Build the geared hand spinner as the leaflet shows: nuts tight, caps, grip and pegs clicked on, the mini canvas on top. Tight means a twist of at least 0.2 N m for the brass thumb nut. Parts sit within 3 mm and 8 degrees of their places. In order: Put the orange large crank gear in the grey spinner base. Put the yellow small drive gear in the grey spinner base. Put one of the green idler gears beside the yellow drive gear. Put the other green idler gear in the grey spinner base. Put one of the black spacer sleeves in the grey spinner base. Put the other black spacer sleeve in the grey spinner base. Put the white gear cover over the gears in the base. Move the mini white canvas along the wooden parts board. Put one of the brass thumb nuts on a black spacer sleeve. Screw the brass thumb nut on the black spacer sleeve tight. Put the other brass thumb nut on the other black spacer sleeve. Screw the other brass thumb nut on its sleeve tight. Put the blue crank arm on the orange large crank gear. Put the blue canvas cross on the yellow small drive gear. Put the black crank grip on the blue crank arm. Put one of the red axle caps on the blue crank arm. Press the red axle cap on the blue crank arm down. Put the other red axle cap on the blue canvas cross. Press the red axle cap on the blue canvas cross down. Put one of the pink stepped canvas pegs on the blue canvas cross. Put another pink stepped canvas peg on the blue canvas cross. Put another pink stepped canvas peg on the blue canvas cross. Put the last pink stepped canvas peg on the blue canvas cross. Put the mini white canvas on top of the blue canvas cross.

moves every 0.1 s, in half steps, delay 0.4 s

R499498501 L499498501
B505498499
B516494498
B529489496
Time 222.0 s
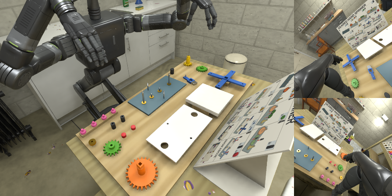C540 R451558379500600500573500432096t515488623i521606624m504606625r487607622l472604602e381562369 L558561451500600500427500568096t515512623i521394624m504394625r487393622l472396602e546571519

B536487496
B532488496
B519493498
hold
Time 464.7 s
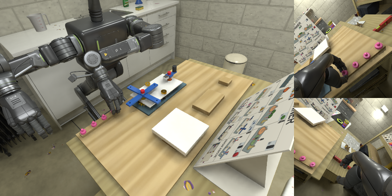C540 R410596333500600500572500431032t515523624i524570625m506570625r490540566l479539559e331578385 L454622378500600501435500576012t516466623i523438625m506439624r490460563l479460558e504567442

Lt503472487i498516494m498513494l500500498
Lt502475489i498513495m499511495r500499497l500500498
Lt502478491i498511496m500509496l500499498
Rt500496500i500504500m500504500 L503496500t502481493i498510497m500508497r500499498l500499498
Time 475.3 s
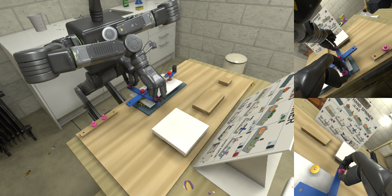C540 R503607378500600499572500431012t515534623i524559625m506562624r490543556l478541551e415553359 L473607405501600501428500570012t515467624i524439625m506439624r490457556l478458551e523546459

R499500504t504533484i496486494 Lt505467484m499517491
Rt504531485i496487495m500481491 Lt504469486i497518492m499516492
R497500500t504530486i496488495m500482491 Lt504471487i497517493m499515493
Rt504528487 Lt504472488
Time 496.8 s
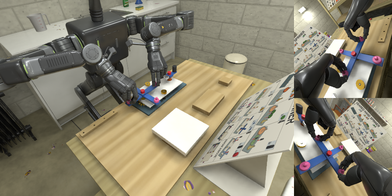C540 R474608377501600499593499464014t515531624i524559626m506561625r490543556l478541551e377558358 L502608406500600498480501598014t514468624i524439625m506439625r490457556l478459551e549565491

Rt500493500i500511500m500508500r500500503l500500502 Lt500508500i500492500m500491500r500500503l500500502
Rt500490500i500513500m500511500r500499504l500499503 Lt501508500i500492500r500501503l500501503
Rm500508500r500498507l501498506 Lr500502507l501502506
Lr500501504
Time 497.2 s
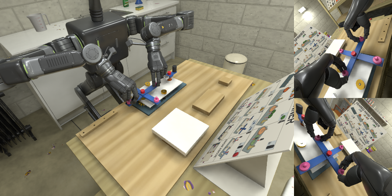C540 R474608377501600499593499464019t515530624i524562626m506564625r490543556l478541551e377558358 L502608406500600498480501598018t514470624i524436625m506437626r490457556l478459551e549565491

Rr499501503l500500503 Lr500501503l500500503
Rr500500502l500500502 Lr500500502l500500502
R500484503r500500502l500500502 L500484503t500500501r500500502
R501460501501502499500 L501460501500498500500r500500502
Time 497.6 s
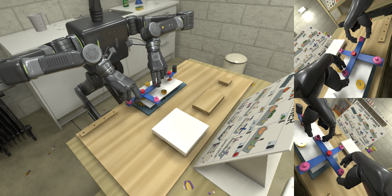C540 R474608377501600499593499464039t515520624i524574626m506574625r490541563l479539557e377558358 L502608406500600499480501598034t515478624i524429625m506429626r490459562l479461557e549565491

R511442483504508496500r500499501 L515442487499492504500r500500502l500500501
R528440452510516496500r500499501 L538440462496480510500
R548460420516524493500 L563458436493468518500e494492486
R562482401521530490500 L581482420490458521500e493506479
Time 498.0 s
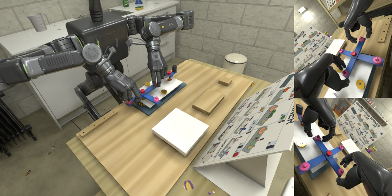C540 R474605377501600499593499464040t515520624i524575626m506574625r490541565l479539559e376558358 L502606406500600499479501598035t515478624i524429625m506429626r490459564l478461559e549564491

R564502395524536487500 L587502415490454524500e491518472
R564510392524538487500 L587510415489450526500e490524468
R563514393523540486500 L586514416487450527500
R563518393523538486500e555512493 L587516415487450524500
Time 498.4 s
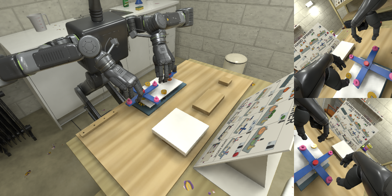C540 R482597365506600508588499452040t515520624i524575626m506574625r490540566l479539559e380556357 L512597395491599494462502593034t515478625i524429625m506429626r490459565l478461559e548562488

R562522398521536487500 L583522416489454523500
R557528402520532489500 L577528422490458518500
R546534422514524491500 L562534437492468514500
R531540452508514494500 L539540460494480509500
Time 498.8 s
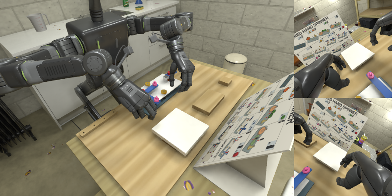C540 R494600344517596521573502432040t515520624i524575626m506574625r490540566l479539559e389559356 L528600378478596483435498576034t515478625i524428625m506429626r490459566l478460559e545566481

R514534480 L518534481
hold
R499502501499502499500 L500504503
hold
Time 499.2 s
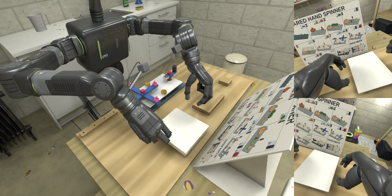C540 R504606329526592528561507421040t515520624i524575626m506574625r490540566l479539559e399563355 L540606365472592473421494561034t515478625i524428625m506429626r490459566l478460559e541571472

hold
hold
R506510506 L496508499t500502500i500498501m500498500
R509520508 L491518497t500503500i500497501m500497500e496504493
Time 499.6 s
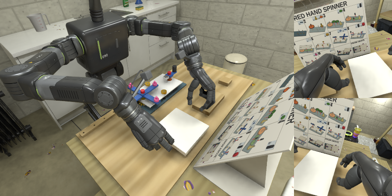C540 R504608328528592528560506421040t515520624i524575626m506574625r490540566l479539559e399564355 L541609365473592473420494560034t515478625i524428625m506429626r490459566l478460559e540573472

R509528508 L493528499i500498500
R503528506 L497528500
R500528506 L500528503
R499526504 L500526503
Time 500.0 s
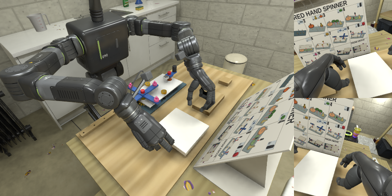C540 R505611329527592528560506421040t515520624i524575626m506574625r490540566l479539559e400565355 L540611364473592473420494560038t515479625i524427626m506427626r490459566l478460559e540573471

R499524501 L500524503
R499520501 L500520503
R501514504 L497514500
R504508507 L496508499
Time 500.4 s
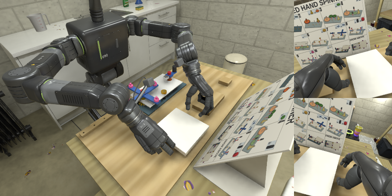C540 R506616329527592528561506421040t515520624i524575626m506574625r490540566l479539559e400567355 L540616364473592473420494560040t515481625i524426625m506426626r490459566l478460559e540576471

R509502511 L490504496
R510500513 L490500493
R510498513 L490498493
R507498510 L493498496
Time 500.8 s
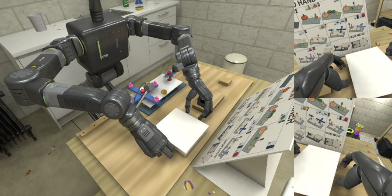C540 R506620329528592528560506421040t515520624i524575626m506574625r490540566l479539559e401568355 L539620363473592472420494560040t515481625i524426625m506426626r490459566l478460559e540578471

hold
Li500499500
Rt501500500
hold
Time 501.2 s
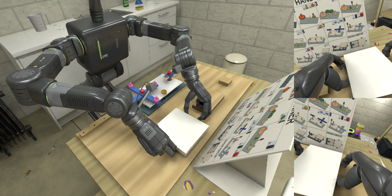C540 R507620330528592528560506420040t514520624i523574626m506574625r490540566l479539559e402568355 L538620362473592473420494559040t514481625i523426625m506426626r490459566l478460559e539578470

Rt502499500i501500499 Li501499500
Lt502500500
hold
R501488507i502499500 L496490501
R501476507 L496478501t503500500i502499501
R503458508 L496458501
R501442510i501499501 L492440503
R493428521e492466503 L483428514e503462506
R480420540 L469422531499500501500e511456517
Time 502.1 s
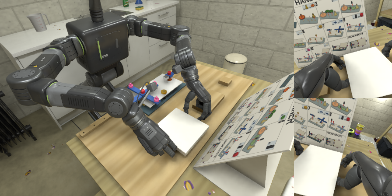C540 R507620330527592528560506420041t515519624i524575625m506574625r490540566l479539559e402568355 L538620362473592473420494559040t514480624i523426625m506426626r490459566l478460559e539577470

R465426561t502500501 L454428553t503501500
R451444578 L440446570
R443462589 L431464581i501499500
R438474594500496500500t502500500 L428476587e524486549
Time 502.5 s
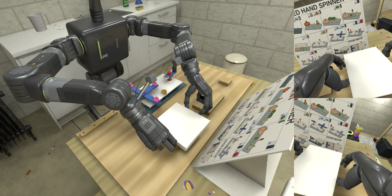C540 R506610332527592527560506420041t515519624i524574626m506574625r490540566l479539559e399562355 L537610363473592473420494559039t515480624i524426626m506426626r490459566l478460559e540571471

R438480594 L427480588499500501500t504502500e522486547
R438482594 L427482588e517486542
R437486595t503499500i501499499 L427486588i501500500e514490537
R437484595501496499500 L427484588i501500499e510490530
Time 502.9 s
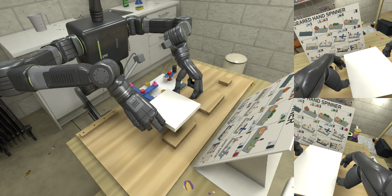C540 R496601345527592527560506420040t514520625i524574626m506574625r490540566l479539559e387559356 L527601376473592472419494558040t514480624i524425626m506426626r490459566l478460559e545568481

R440488592 L430490583e509490525
R445496584t504499500i501499500 L437496575e506492520
R459506567 L451508558
R475520545 L466520537
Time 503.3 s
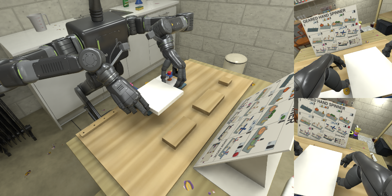C540 R484598361527592527560505420040t514519625i524575625m506574625r490540566l479539559e376559358 L514598393474592471419495558040t515481624i524426626m506426626r490459566l478460559e548565489

R489520526t504500500 L480522517i501499501
R497514514i501499500
Rt505500500 Lt505500501
hold
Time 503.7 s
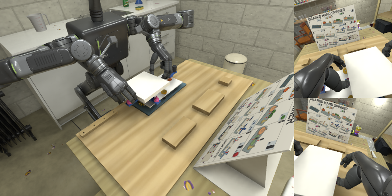C540 R474598374528592527561505421041t514519624i524574625m506574625r490540566l479539559e369560359 L504598406474592471419495558040t514481624i524426625m506426626r490459566l478460559e550565492

hold
hold
hold
L494498500500500500500i502500500
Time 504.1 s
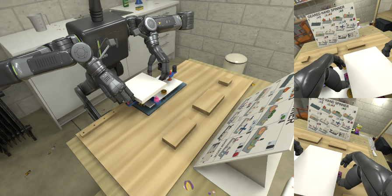C540 R473601375527592527561506421041t514519624i524575625m506574625r490540566l479539559e368561359 L503601407473592472419494558040t515480625i523425625m506426626r490459566l478460559e550566492

R503498511503498500500t506500500 L494498503501500501500
R503500511
R503502508503498500500 L494500500t505502500
R503504508 L496504499
R503506508 L496506499
R503508508i502498501 L494508500
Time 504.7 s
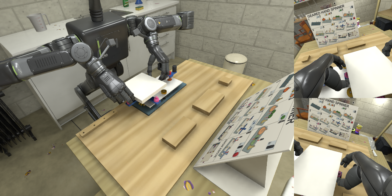C540 R473601375527592528561506421041t514519624i524574625m506574625r490540566l479539559e368561359 L503601408473592473419493558040t515480625i524425625m506426626r490459566l478460559e550566492

R503508508t506500500 L494508500i501500500
R503508508 L493508499
R503508508 L494508497
R503508508i501498499 L494508497
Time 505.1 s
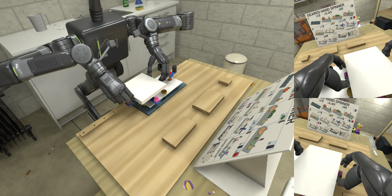C540 R473603375526592528561507421041t515519624i524575625m506574625r490540566l479539559e368562359 L503603408473592473419493558040t515481624i524426625m506426626r490459566l478460559e550567492

R504508510 L496510499
R504506510 L494506500
hold
Rt506500501
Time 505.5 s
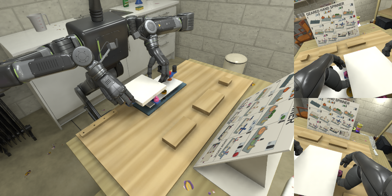C540 R473605375526592528561507421040t515519624i524574626m506574625r490540566l479539559e368562359 L503605407473593473419493558040t515481624i524426625m506426626r490459566l478460559e550568492

L493498499499500501500t505501500
hold
Ri500498500
R503498508t506498500i500501500m500502500 L496500499t506504501i502497501m500497500
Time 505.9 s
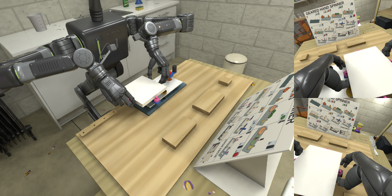C540 R473606375526592529561507421041t515519624i524574625m506574625r490540566l479539559e368563359 L503606408473592473419493558040t515481624i524426625m506426626r490459566l478460559e550569492

R500498506t506496500i501503500m500504500 L499500504t506506501i502495501m500496500
R494498500t506495500m500503500 L503498508t506507501i502494501
R489492492t506495500i501504500 L509492514t506507500i501495500
R483480486t505496500i499502500 L514480520i499499500
R474456478t501497500 L524456530t501502499i498501499
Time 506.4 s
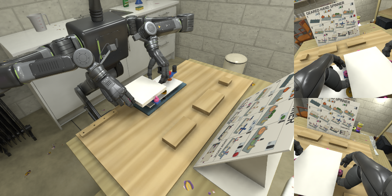C540 R473606375526592529562507421041t515519625i524574625m506575625r490540566l479539559e368563359 L503606407473592473418493557041t515481624i524425626m506424626r490459566l478460559e550569492

R467434468t496500500i499500500e463488517 L533434538t496498500e509464551
R462414462t495502500 L538416544t495497500e509454562
R462408462t496502500 L540410545
R467420468 L534420537
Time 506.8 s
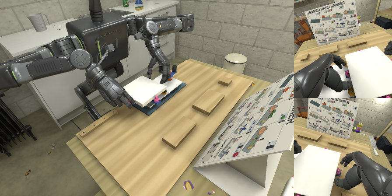C540 R471604373526592529562507422049t521514625i524578625m506578626r490540566l479539559e364563361 L505604410473592473419493558052t521488625i525420626m506422626r490459566l478460559e551568497

R476440476 L526442528
R487468487 L513468515
L506486508
hold
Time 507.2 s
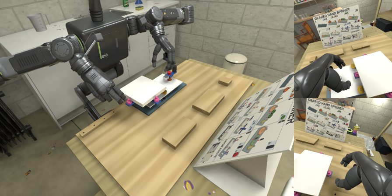C540 R464589366527592529562507422048t516515625i524578625m506578626r490540566l479539559e358561364 L512589417473592472419493558049t516485624i524421625m506422626r490459566l478460559e552560508

hold
hold
hold
hold
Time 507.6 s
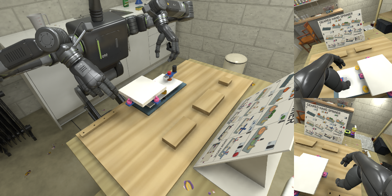C540 R461584363527592529562507422048t516516625i524578625m506578626r490540566l479539559e357561364 L514584420473592473419493558049t516485624i524421625m506422626r490459566l478460559e552559510

hold
hold
hold
hold
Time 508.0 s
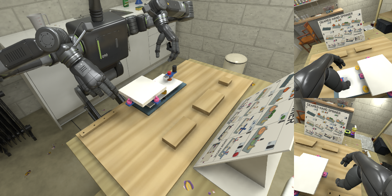C540 R461584363527592529562507422048t516516625i524578625m506578626r490540566l479539559e357561364 L514583420473592473419493558049t516485624i524421625m506422626r490459566l478460559e552559510

hold
hold
hold
hold
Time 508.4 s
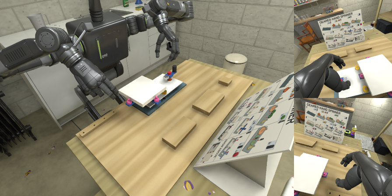C540 R461584363527592529562507422048t516516625i524578625m506578626r490540566l479539559e357561364 L514583420473592473419493558049t516485624i524421625m506422626r490459566l478460559e552559510

done
